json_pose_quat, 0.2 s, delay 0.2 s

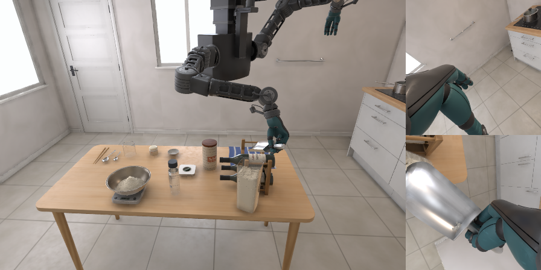R 627 -362 412, 31 -69 -65, 41 72 -56, 0, tips 17 50 121, 24 53 126, 6 42 120, -10 43 56. L 377 529 801, 6 -1 -100, 61 -79 4, 96, tips 15 12 123, 21 -106 124, 4 -106 125, -13 -107 122. Base. Camera 1087 -1088 889, -70 56 -44, 64 77 -2
{"right": {"position": [0.627, -0.362, 0.412], "rotation": [0.229, 0.141, 0.897, -0.350], "gripper": 0.000, "thumb": [0.017, 0.050, 0.121], "index": [0.024, 0.053, 0.126], "middle": [0.006, 0.042, 0.120], "ring": [-0.010, 0.043, 0.056]}, "left": {"position": [0.377, 0.529, 0.801], "rotation": [0.014, 0.946, 0.324, 0.028], "gripper": 0.096, "thumb": [0.015, 0.012, 0.123], "index": [0.021, -0.106, 0.124], "middle": [0.004, -0.106, 0.125], "ring": [-0.013, -0.107, 0.122]}, "base": [0.000, 0.000, 0.000]}

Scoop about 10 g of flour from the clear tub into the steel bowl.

{"right": {"position": [0.618, -0.328, 0.426], "rotation": [0.357, 0.079, 0.851, -0.377], "thumb": [0.026, 0.072, 0.109], "index": [0.018, 0.030, 0.114], "middle": [0.005, 0.038, 0.116]}}
